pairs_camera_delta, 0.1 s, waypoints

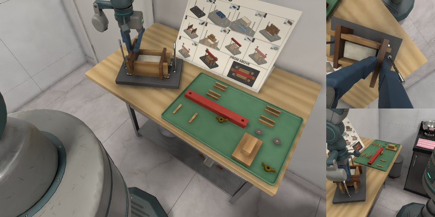R -127 -237 792, 3 60 80, -99 -10 12, 11. Camera 1412, -5 -60 -80

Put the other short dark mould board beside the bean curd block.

position x=+1 y=+5 z=+6 rotation rx=-0.1 ry=+0.3 rz=+0.5 grip=-11
